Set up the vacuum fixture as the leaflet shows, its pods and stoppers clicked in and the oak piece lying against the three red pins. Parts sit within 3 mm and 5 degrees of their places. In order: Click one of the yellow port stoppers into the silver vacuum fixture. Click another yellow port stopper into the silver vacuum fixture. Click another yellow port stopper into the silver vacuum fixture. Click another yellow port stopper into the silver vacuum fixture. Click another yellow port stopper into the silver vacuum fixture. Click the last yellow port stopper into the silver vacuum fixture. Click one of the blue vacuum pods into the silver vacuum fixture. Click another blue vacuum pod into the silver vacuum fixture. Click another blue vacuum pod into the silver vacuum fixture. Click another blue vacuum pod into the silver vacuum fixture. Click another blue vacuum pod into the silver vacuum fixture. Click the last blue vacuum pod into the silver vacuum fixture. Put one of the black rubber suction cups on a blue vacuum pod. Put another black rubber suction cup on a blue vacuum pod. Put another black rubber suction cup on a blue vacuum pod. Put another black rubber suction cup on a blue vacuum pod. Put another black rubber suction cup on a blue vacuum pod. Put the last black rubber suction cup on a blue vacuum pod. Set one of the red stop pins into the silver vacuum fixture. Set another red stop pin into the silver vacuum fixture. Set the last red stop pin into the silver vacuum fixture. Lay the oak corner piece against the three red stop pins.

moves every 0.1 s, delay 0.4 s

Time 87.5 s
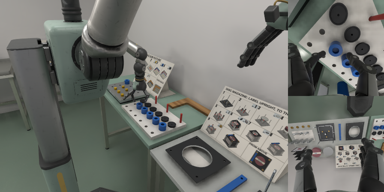C526 R578526355500600500450500587126t500425645i523574647m500574647r477574647e504458342 L494636519500600500597500474054t500537645i523400631m500464646r477397629e443533562

hold
L499500501
L498500502
hold
hold
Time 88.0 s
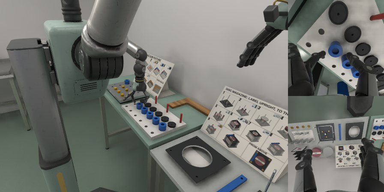C526 R578526355500600500450500587126t500425645i523574647m500574647r477574647e504458342 L494637519500600500597500474054t500537645i523400631m500464646r477397629e443534562

hold
L498505500
L498511501
L498512501
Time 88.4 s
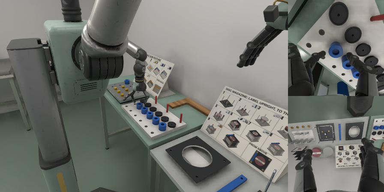C526 R578526355500600500450500587126t500425645i523574647m500574647r477574647e504458342 L493637519500600500597500474054t500537645i523400631m500464646r477397629e443534562

L499508500t500498500i500498498m500502500
L499504500t500495500m500505500
L499501500
Lt500495500m500505500
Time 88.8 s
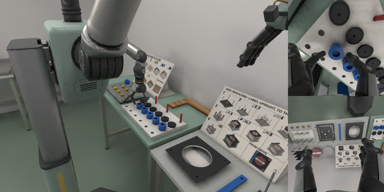C526 R578526355500600500450500587126t500425645i523574647m500574647r477574647e504458342 L493640519500600500597500474054t500537645i523400631m500464646r477397629e443535562

L499500500t500495500m500505500
Lt500495500m500505500
Lt500495500m500505500
Lt500499500m500501500
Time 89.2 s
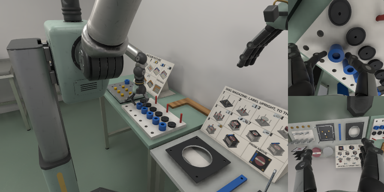C526 R578526355500600500450500587126t500425645i523574647m500574647r477574647e504458342 L493642519500600500597500474047t500533645i523400632m500468647r477397629e443536561

L499498500t500494499i500498498m500509498r500502502
L498493500t500489497i500501501m500518495r500506505
L498486501t500484495i500504503m500524492
L498477506i500506505m500522492r500506505
L496474513t500483495i500506505m500523492r500506505e489482505
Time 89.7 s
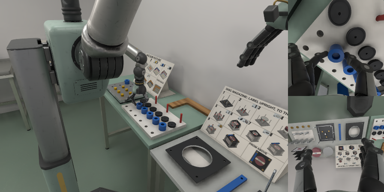C526 R578526355500600500450500587126t500425645i523574647m500574647r477574647e504458342 L493642519500600500597500474040t500530645i523401632m500472647r477397629e443537561

L492480529i500507505r500506505
L488490545i500505503r500507505
L485495553
L486495554
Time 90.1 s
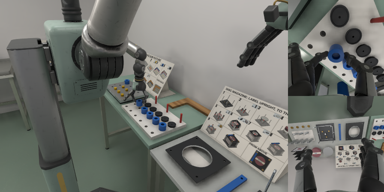C526 R578526355500600500450500587126t500425645i523574647m500574647r477574647e504458342 L493635521500600500597500474036t500528645i523405636m500474646r477403634e442534562

L486496554i500497498m500524492r500503502
L486496552
L486495552
L486495552e484494501
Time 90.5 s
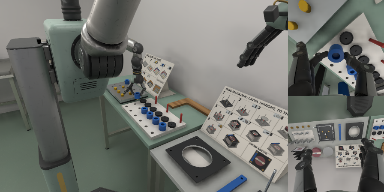C526 R578526355500600500450500587126t500425645i523574647m500574647r477574647e504458341 L489631537500600500597500474036t500528645i523414642m500474646r477410640e429529566

L486495553
L487496553
L486498553
L486499551
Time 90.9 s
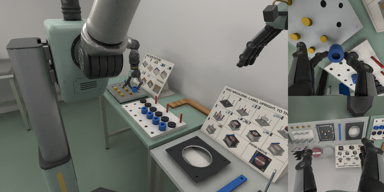C526 R578526355500600500450500587126t500425645i523574647m500574647r477574647e504458341 L483629564500600500597500474036t500528645i523415642m500474646r477413641e417528568

L487501550
L489503547
L491507538
L492510528
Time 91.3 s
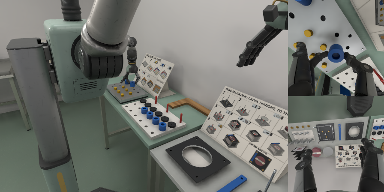C526 R578526355500600500450500587126t500425645i523574647m500574647r477574647e504458341 L478628584500600499597500474036t500528645i523415642m500474646r477413641e412526569

L494511516
L497510506
hold
L499500499
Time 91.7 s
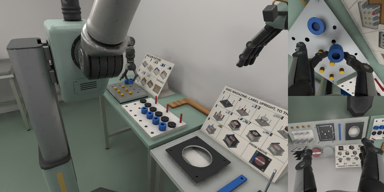C526 R578526356500600500450500587126t500425645i523574647m500574647r477574647e504458341 L473631606500600499597500474036t500528645i523415642m500474646r477413641e416528568

hold
hold
hold
L500499499
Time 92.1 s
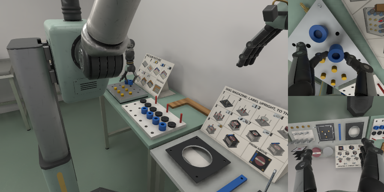C526 R578526356500600500450500587126t500425645i523574647m500574647r477574647e504458341 L472635609500600500597500474036t500528645i523414642m500474646r477413641e419530568

hold
L500498498
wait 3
L499499499
L498500499500500501500
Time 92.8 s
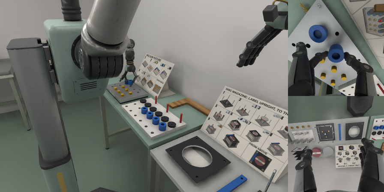C526 R578526356500600500450500587126t500425645i523574647m500574647r477574647e504458341 L472635609500600500597500474036t500528645i523414642m500474646r477413641e418530568

L497501499
L498503499
L499504499
L499505499
L499505499
L499505498
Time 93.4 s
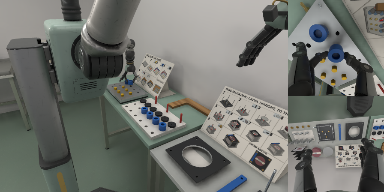C526 R578526356500600500450500587126t500425645i523574647m500574647r477574647e504458341 L471635609499600500597501474036t500528645i523414642m500474646r477413641e419530568

L499505499
L499504499
L499504499
L499505499
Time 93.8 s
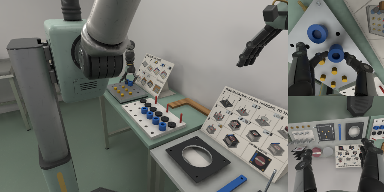C526 R578526355500600500450500587126t500425645i523574647m500574647r477574647e504458341 L471637609499600500597501474036t500528645i523414642m500474646r477413641e420532568

L498505499
L498505499
hold
hold
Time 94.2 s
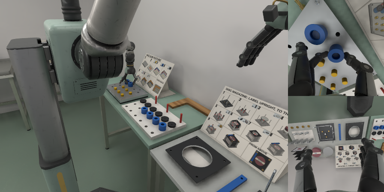C526 R578526355500600500450500587126t500425645i523574647m500574647r477574647e504458341 L471640609499600500597501474036t500528645i523414642m500474646r477413641e420533568

L498503499t500492498i500499499m500512497
L498501499t500501500i500499500m500501500
Lm500499500
Lt500501500
hold
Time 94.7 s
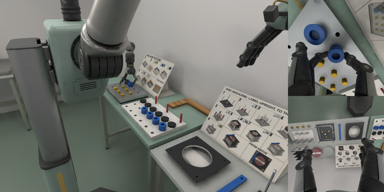C526 R578526355500600500450500587126t500425645i523574647m500574647r477574647e504458341 L472640609499600500597501474036t500528645i523414642m500474646r477413641e421533568

Lt500501500m500499500r500499499
L498500499t500505500m500495500r500498499
L498499499t500509500i500491494m500492500r500491494
L499492499t500509500i500489492r500491493
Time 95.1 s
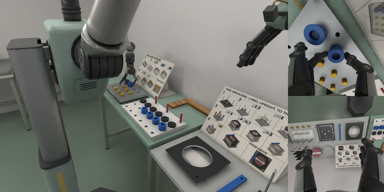C526 R578526355500600500450500587126t500425645i523574647m500574647r477574647e504458341 L472640609499600500597501474040t500530645i523414642m500472646r477413641e420533568

L500484497t500505500m500497500r500490492
L502476491t500501500i500495496r500493494
L504474482r500493494e491486501
L509482466t500499500r500494495e492488501
L513493453i500496497r500494495
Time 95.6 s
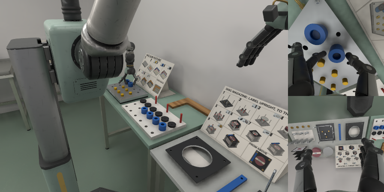C526 R578526356500600500450500587126t500425645i523574647m500574647r477574647e504458341 L471639609499600500597501474053t500537645i523406637m500465646r477407637e420533568

L515498447i500496497r500494494
L515500445i500496496r500496497
L515499447i500497497
L514500448i500496496
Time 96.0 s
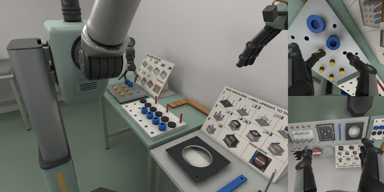C526 R578526356500600500450500587126t500425645i523574647m500574647r477574647e504458342 L473631603499600500597501474055t500538645i523403634m500465646r477403634e415527568

L515500447i500496496e516500498
L514500446e520499498
L515499446e522500498
Re502500501 L515499447e526502496
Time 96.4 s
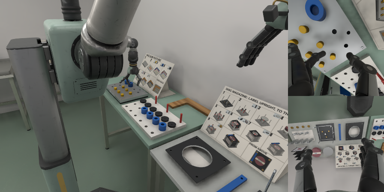C526 R578526355500600500450500587126t500425645i523574647m500574647r477574647e504458341 L480630578499600501597501474055t500538645i523401632m500465646r477398630e415527568

L516498447500500499500e530502495
L516498447e533501492
L514500447e536503490
L515499446
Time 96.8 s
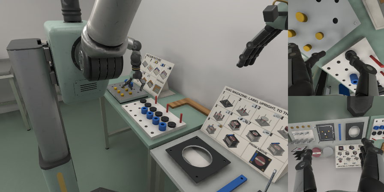C526 R578526355500600500450500587126t500425645i523574647m500574647r477574647e504459343 L487630554499600500597501474055t500538645i523401632m500465646r477397629e422528568

L514501447
L514502448
L511507457
L509511467
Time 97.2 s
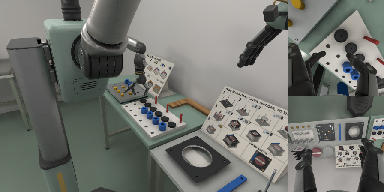C526 R578526355500600500450500587126t500425645i523574647m500574647r477574647e504458341 L494630531500600501597500474055t500538645i523401633m500465646r477397629e436528564

L505513481
L501512492
L499507498
L498503500
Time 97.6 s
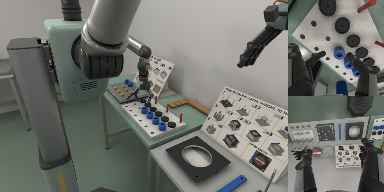C526 R578526355500600500450500587126t500425645i523574647m500574647r477574647e504458341 L500631510500600501597500474055t500538645i523401633m500465646r477397629e453532557

hold
L499499500
L499500500
L498506501
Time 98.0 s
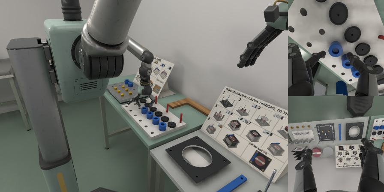C526 R578526355500600500450500587126t500425645i523574647m500574647r477574647e504458341 L502636504500600501597500474055t500538645i523401633m500465646r477397629e458535554

L497512502
L498512502
L498509501t500498500m500501500
L498505500t500495500m500505500
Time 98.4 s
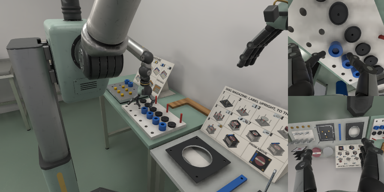C526 R578526355500600500450500587126t500425645i523574647m500574647r477574647e504458341 L502637504500600501597500474055t500538645i523401633m500465646r477397629e458535554

L499502500
Lt500495500m500505500
Lt500495500m500505500
Lt500495500m500505500
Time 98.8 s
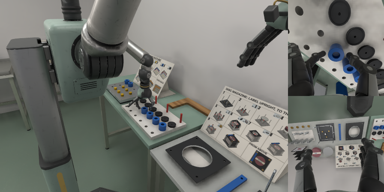C526 R578526355500600500450500587126t500425645i523574647m500574647r477574647e504458341 L502641505500600500597500474055t500538645i523401633m500465646r477397629e458538554

Lt500495500m500505500
Lt500495500m500501500
Lt500495499i500497497m500508498r500501501
L498493500t500490497i500500499m500517495r500506505
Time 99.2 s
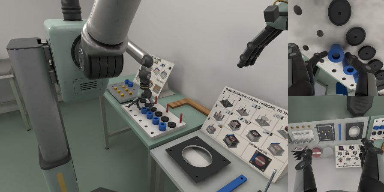C526 R578526355500600500450500587126t500425645i523574647m500574647r477574647e504458341 L502642505500600501597500474045t500533645i523401633m500470646r477397629e458539553

L498486501t500486496i500503502m500524492e500489502
L497478506i500505504r500506505
L495475514t500485495i500504503m500524492r500506505
L492482529i500502502r500506505
L488493544i500502501r500507505
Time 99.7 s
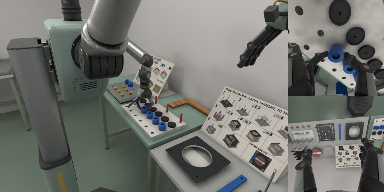C526 R578526355500600500450500587126t500425645i523574647m500574647r477574647e504458341 L502640504500600500597500474037t500528645i523404635m500473646r477400632e457538554

L486498552
L487499552t500485496i500502501
L487500552i500504502r500503502e469494512
L486500552i500505503r500503502
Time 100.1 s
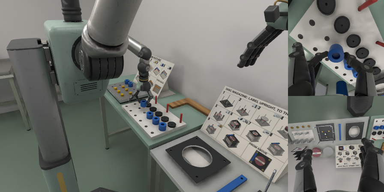C526 R578526355500600500450500587126t500425645i523574647m500574647r477574647e504458342 L499632514500600501597500474036t500528644i523410639m500474646r477407637e452532558

L487498552500500500500
L487498552i500505502
L486498552
L486498552
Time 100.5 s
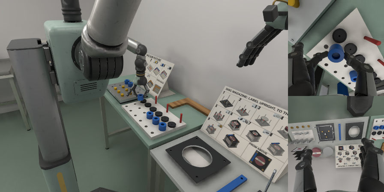C526 R578526355500600500450500587126t500425645i523574647m500574647r477574647e504458342 L494633537500600500597500474036t500528645i523413641m500474646r477412641e436530565

L486499552i500504502e487496502
L486499552
L488498550
L489498546
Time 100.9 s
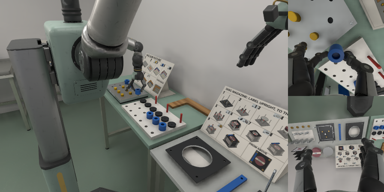C526 R578526355500600500450500587126t500425645i523574647m500574647r477574647e504459342 L489632559500600500597500474036t500528645i523419644m500474646r477414642e424529567

L490499538
L492502530
L494505519
L496506509
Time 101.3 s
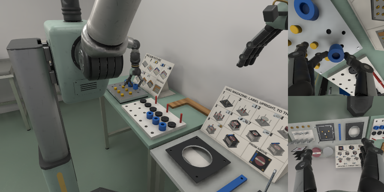C526 R578526355500600500450500587126t500425645i523574647m500574647r477574647e504458342 L483632582500600500597500474036t500528645i523422645m500474646r477414642e419528568

L497504502
L499500500
hold
hold
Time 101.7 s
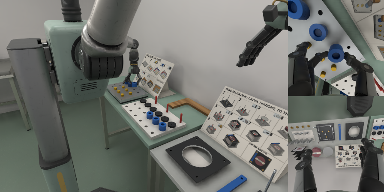C526 R578526356500600500450500587126t500425645i523574647m500574647r477574647e504458342 L480634594500600500597500474036t500528645i523423645m500474646r477414642e419529568

hold
L499500497
L499500496
L499502497
L499504499
L499505499
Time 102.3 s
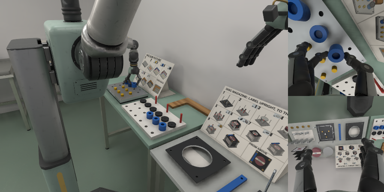C526 R578526355500600500450500587126t500425645i523574647m500574647r477574647e504458342 L480634594500600500597500474036t500528645i523423645m500474646r477414642e419529568

L499505499
L499505499
L499505499
L499504499
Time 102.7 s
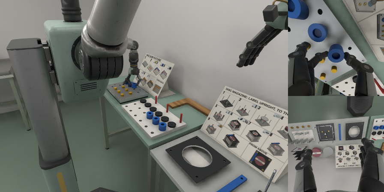C526 R578526355500600500450500587126t500425645i523574647m500574647r477574647e504458342 L480635593500600500597500474036t500528645i523423645m500474646r477414642e419530568

L499504499
L499505499
L499505499
L499505499
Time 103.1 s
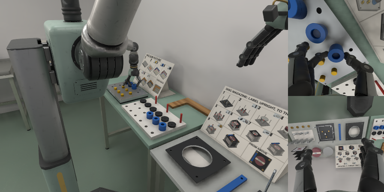C526 R578526356500600500450500587126t500425645i523574647m500574647r477574647e504458342 L480638593500600500597500474036t500528645i523423645m500474646r477414642e420531568

hold
hold
L498503499t500489497m500518495
L498502499t500496499m500506499
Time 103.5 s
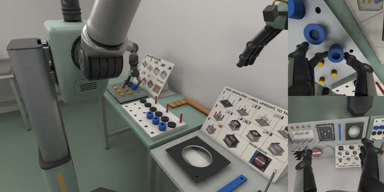C526 R578526355500600500450500587126t500425645i523574647m500574647r477574647e504458342 L480640593500600500597500474036t500528645i523423645m500474646r477414642e420532568

L498502499t500501500m500500501
Lm500499500
Lt500501500
L498501499t500501500
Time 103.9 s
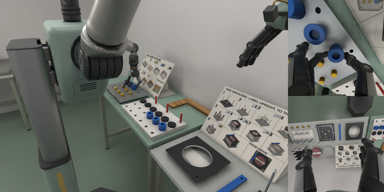C526 R578526355500600500450500587126t500425645i523574647m500574647r477574647e504458342 L480640593500600500597500474036t500528644i523423645m500474646r477414642e421532568

Lt500503500m500498500
L499498499t500507500i500492496m500493500r500495496
L499492499t500509500i500486492m500492500r500491494
L500483499t500506500i500481488m500495500r500487491
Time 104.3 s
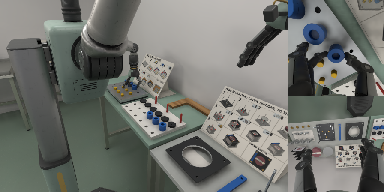C526 R578526355500600500450500587126t500425645i523574647m500574647r477574647e504458342 L480640593500600500597500474040t500530645i523423645m500471646r477414642e421532568

L501474494t500502500i500485490r500490492
L503470487i500489492e498485500
Re503499501 L507478470i500493495r500496497
Re501502505 L512489454r500497498e505495499
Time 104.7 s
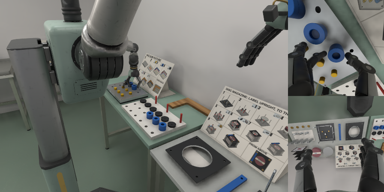C526 R578526356500600500450500587126t500425645i523574647m500574647r477574647e504458342 L480639593500600500597500474051t500535645i523416642m500466646r477410639e420532568

L514497447i500498498
L517497446i500499499r500496496
L515501445r500496496
L515500445
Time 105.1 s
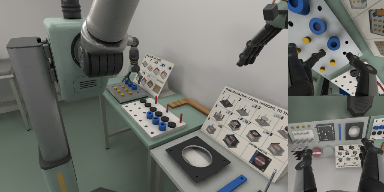C526 R578526355500600500450500587126t500425645i523574647m500574647r477574647e504457341 L482629587500600500597500474055t500537644i523400631m500465646r477404635e417527568

L514499446
L514498445e529498494
L514499446
L515499446
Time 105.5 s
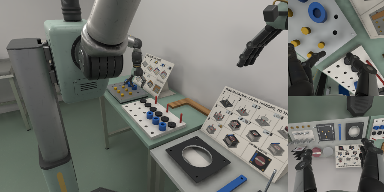C526 R578526355500600500450500587126t500425645i523574647m500574647r477574647e504458342 L489628563500600501597500474055t500537644i523398629m500465646r477400631e422527568

L514500446
L515499446
L515500446e542498481
L514502446e545493476
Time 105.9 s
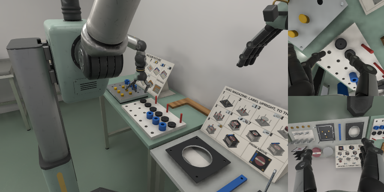C526 R578526355500600500450500587126t500425645i523574647m500574647r477574647e504458341 L495628540500600501597500474055t500537644i523397629m500465646r477398629e433527565

L513504448e542498475
L514507450e540506473
L511512458
L508514469
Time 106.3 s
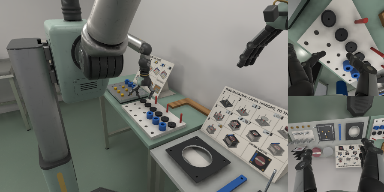C526 R578526355500600500450500587126t500425645i523574647m500574647r477574647e504458342 L502628516500600500597500474055t500537644i523397629m500465646r477398629e450528559

L504515482
L501513493
L499508498
hold
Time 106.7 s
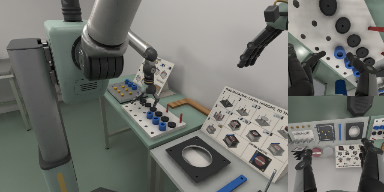C526 R578526355500600500450500587126t500425645i523574647m500574647r477574647e504458342 L508631495500600501597501474055t500537644i523397629m500465646r477398629e467529547

hold
hold
hold
hold
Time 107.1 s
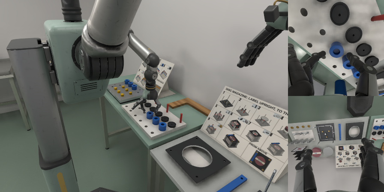C526 R578526355500600500450500587126t500425645i523574647m500574647r477574647e504458342 L510637490500600500597500474055t500537644i523397629m500465646r477398629e471533543

L498500502
hold
hold
hold
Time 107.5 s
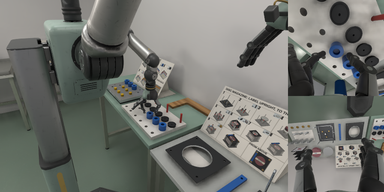C526 R578526355500600500450500587126t500425645i523574647m500574647r477574647e504458342 L510637490500600500597500474055t500537644i523397629m500465646r477398629e471533543

L499505500
L500511499
L500511499
L500507500t500499500m500501500
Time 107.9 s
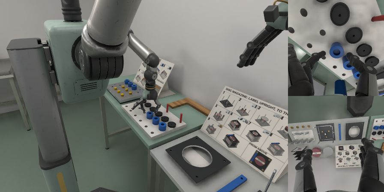C526 R578526355500600500450500587126t500425645i523574647m500574647r477574647e504458342 L510637490500600500597500474055t500537644i523397629m500465646r477398629e471533543

L499504500t500495500m500505500
hold
L498500500m500505500
Lt500496500m500505500
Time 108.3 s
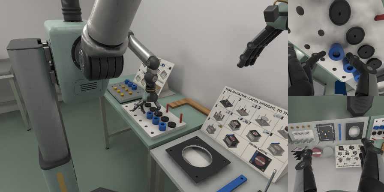C526 R578526355500600500450500587126t500425645i523574647m500574647r477574647e504458342 L510641490500600500597500474055t500537644i523397629m500465646r477398629e472536542

Lt500496500m500505500
Lt500496500m500505500
Lt500496500m500505500
L499498501t500498500m500503499
